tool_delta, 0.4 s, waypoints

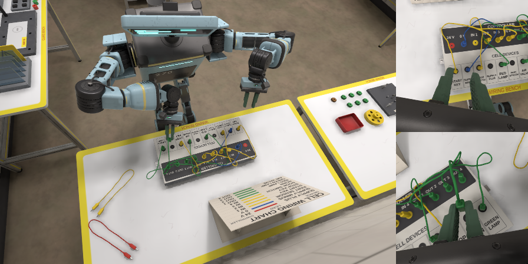R -73 890 435, -1 77 -64, -100 3 6, 12. L 288 774 557, -2 90 -43, -100 0 3, 28. Base. Camera 1056, 6 88 46, 100 -7 0

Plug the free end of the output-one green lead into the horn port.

R464496528506508487488 L500500500
